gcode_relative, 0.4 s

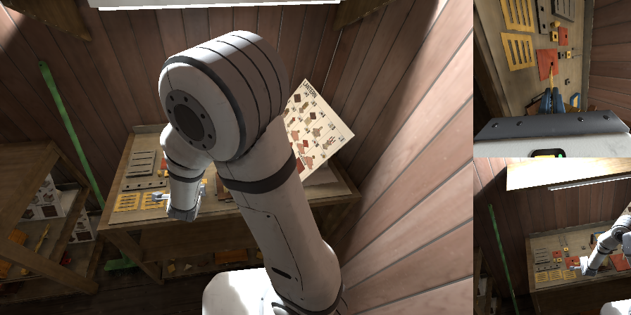R 447 250 131, 76 2 -65, 65 3 76, 3. Head -6 46. Camera 3 142 722, 69 -7 -72, -10 -100 0

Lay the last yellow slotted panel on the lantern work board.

G91 G1 X-3.6 Y-11.2 Z-48.1 A0.4 B-3.1 C-0.1 S4.4
